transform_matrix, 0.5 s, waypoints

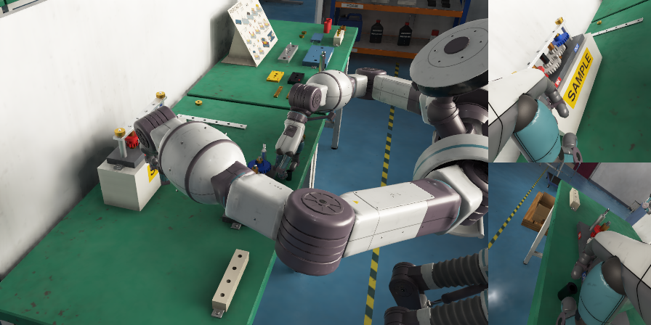R 579 -19 21, 2 9 -100, 20 98 9, 20, tips 24 30 133, 25 86 135, 9 54 93. L 848 298 154, 5 -4 -100, -70 71 -7, 16, tips 24 -33 133, 26 -84 135, 9 -54 93. Base. Camera 265 1194 877, 30 -78 -55, -93 -36 0
right matrix: -0.979 0.200 0.021 0.579 0.201 0.976 0.085 -0.019 -0.004 0.088 -0.996 0.021; gripper: 0.020; thumb: 0.024 0.030 0.133; index: 0.025 0.086 0.135; middle: 0.009 0.054 0.093
left matrix: -0.713 -0.699 0.052 0.848 -0.701 0.712 -0.042 0.298 -0.007 -0.067 -0.998 0.154; gripper: 0.016; thumb: 0.024 -0.033 0.133; index: 0.026 -0.084 0.135; middle: 0.009 -0.054 0.093
base: 0.000 0.000 0.000

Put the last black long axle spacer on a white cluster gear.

right matrix: -0.979 0.201 0.023 0.579 0.202 0.976 0.085 -0.020 -0.005 0.088 -0.996 0.008; gripper: 0.011; thumb: 0.024 0.034 0.133; index: 0.027 0.077 0.135
left middle: 0.009 -0.054 0.092
